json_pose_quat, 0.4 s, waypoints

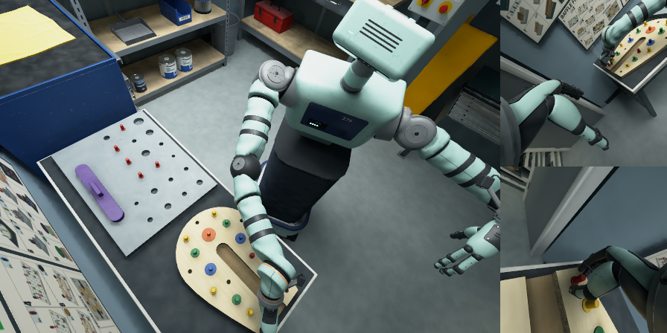R 720 7 46, 3 2 -100, 97 25 3, 28, tips 13 19 104, 17 60 105, 3 59 105. L 459 307 322, 0 0 -100, -91 42 0, 81, tips 13 10 103, 18 -89 104, 3 -90 105. Base. Camera 743 -134 794, -54 -8 -84, -34 93 13
{"right": {"position": [0.720, 0.007, 0.046], "rotation": [0.007, 0.613, 0.790, 0.017], "gripper": 0.028, "thumb": [0.013, 0.019, 0.104], "index": [0.017, 0.060, 0.105], "middle": [0.003, 0.059, 0.105]}, "left": {"position": [0.459, 0.307, 0.322], "rotation": [0.002, 0.538, -0.843, 0.000], "gripper": 0.081, "thumb": [0.013, 0.010, 0.103], "index": [0.018, -0.089, 0.104], "middle": [0.003, -0.090, 0.105]}, "base": [0.000, 0.000, 0.000]}

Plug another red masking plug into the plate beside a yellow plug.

{"right": {"position": [0.720, 0.008, 0.060], "gripper": 0.029}, "left": {"rotation": [0.001, 0.538, -0.843, 0.000]}}
